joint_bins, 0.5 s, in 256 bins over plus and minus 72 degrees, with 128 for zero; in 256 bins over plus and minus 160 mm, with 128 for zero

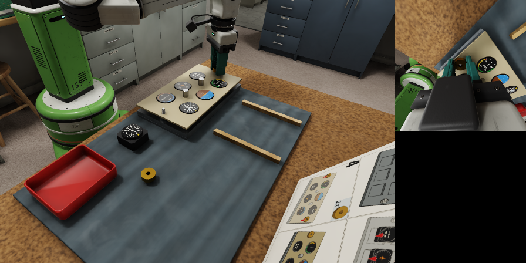R joints 62 59 -101 123 59 -98 10, 750 -17 63, -1 1 -100, 78 -62 -1, 29. Torso joints 475. Camera 1037 -670 421, -35 66 -66, 87 50 4

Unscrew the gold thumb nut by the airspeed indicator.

127 133 125 128 131 133 102 57 128
